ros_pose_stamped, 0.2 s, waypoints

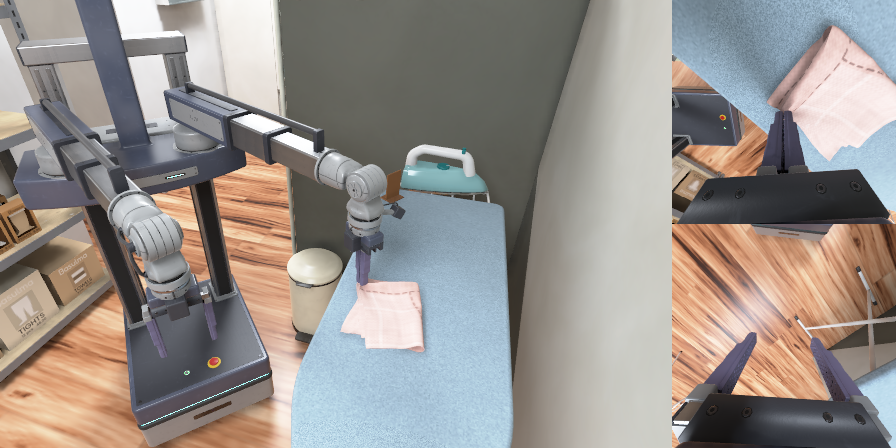R 685 5 915, 0 0 -100, 0 100 0, 80. L 679 382 914, 0 0 -100, 99 12 0, 1. Camera 1253 26 1509, -74 38 -56, 45 89 0
right_pose: {position: {x: 0.6847, y: 0.0053, z: 0.9145}, orientation: {x: 0.000, y: -1.000, z: 0.000, w: 0.001}}
right_gripper: {position: 0.0800}
left_pose: {position: {x: 0.6792, y: 0.3819, z: 0.9143}, orientation: {x: -0.662, y: -0.750, z: 0.000, w: 0.002}}
left_gripper: {position: 0.0009}

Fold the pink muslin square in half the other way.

right_pose: {position: {x: 0.6848, y: 0.0055, z: 0.9143}, orientation: {x: 0.000, y: -1.000, z: 0.000, w: 0.000}}
left_pose: {position: {x: 0.6744, y: 0.3806, z: 0.9140}, orientation: {x: -0.665, y: -0.747, z: 0.000, w: 0.002}}
left_gripper: {position: 0.0001}
